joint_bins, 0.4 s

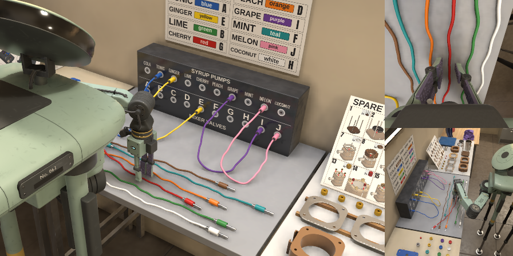R joints -77 104 77 143 -109 -86 25, 510 12 23, 0 0 -100, -100 3 0, 27. Torso joints 617. Base. Camera -423 -712 923, 73 43 -52, 53 -85 4

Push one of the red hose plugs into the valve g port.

141 135 105 121 99 131 117 58 128 128 128 128
